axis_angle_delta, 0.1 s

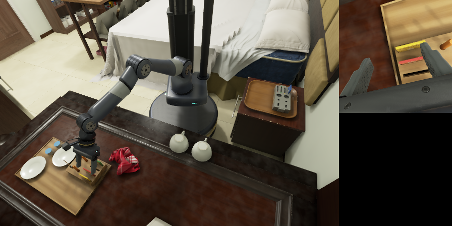R 703 -415 250, 53 -19 -82, -34 -94 0, 76. Base. Camera 1010 52 996, -65 -11 -75, -8 99 -8

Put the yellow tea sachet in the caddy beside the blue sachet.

position: 0.5 -2.2 -1.7; rotation: -0.21 -0.17 -0.96 1.6
base: 0.0 0.0 0.0
